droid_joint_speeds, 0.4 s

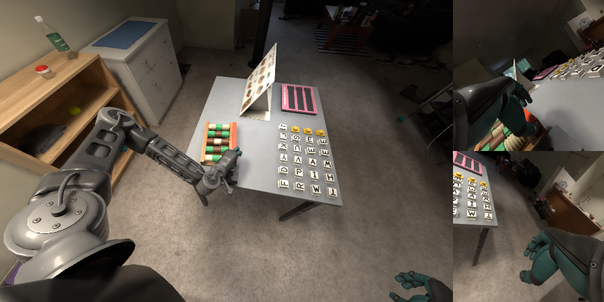R joints 7 50 -3 132 35 -92 40, 464 -324 181, 0 0 -100, 99 -16 0, 31, tips 15 24 124, 24 70 125, 6 70 125, -10 40 66. L joints 61 65 -105 127 -20 -80 112, 488 274 65, 52 14 -84, -81 -23 -54, 44, tips 15 -18 124, 24 -76 125, 6 -76 125, -10 -40 66. Torso joints 376. Base. Head 46 57. Camera 209 50 696, 38 39 -84, 72 -70 0

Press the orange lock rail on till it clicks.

[0.00, 0.00, 0.00, 0.00, 0.00, 0.00, 0.00, 0.68, 0.000, 0.000, 0.000, 0.000, 0.000, 0.000, 0.000, 0.000, 0.000, 0.000, 0.000, 0.000, -0.05, -0.03, 0.00, -0.12, -0.05, 0.07, 0.06, 0.54, 0.000, 0.000, 0.000, 0.000, 0.000, 0.000, 0.000, 0.000, 0.000, 0.000, 0.000, 0.000, 0.000, 0.000, 0.000, 0.000, 0.00, 0.00]
